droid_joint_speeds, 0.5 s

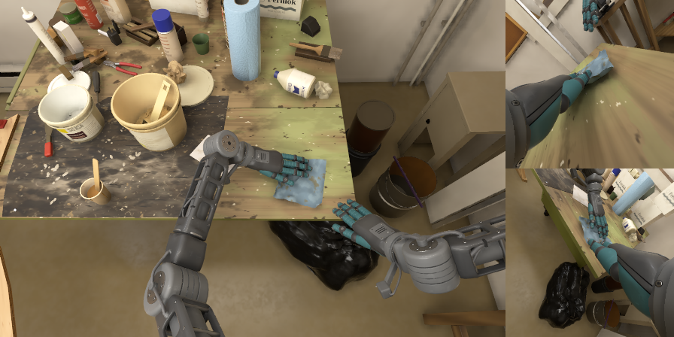R joints 95 28 -111 133 46 -73 85, 361 -3 856, -3 -11 -99, 88 48 -8, 28, tips 55 104 75, 27 142 97, 5 151 105, -17 145 97. L joints 40 33 -35 68 92 -78 -85, 588 199 768, 11 -20 -97, 6 98 -19, 30, tips 56 -104 74, 26 -143 97, 4 -154 102, -17 -145 97. Torso joints 358. Base. Camera 193 232 1587, 46 4 -89, 1 -100 -4

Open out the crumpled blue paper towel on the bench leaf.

[0.07, 0.19, -0.01, 0.10, 0.00, 0.12, -0.19, 0.70, 0.000, 0.000, 0.000, 0.000, 0.000, 0.000, 0.000, 0.000, 0.000, 0.000, 0.000, 0.000, 0.00, 0.00, 0.00, 0.00, 0.00, 0.00, 0.00, 0.85, 0.000, 0.000, 0.000, 0.000, 0.000, 0.000, 0.000, 0.000, 0.000, 0.000, 0.000, 0.000, 0.000, 0.000, 0.000, 0.000]
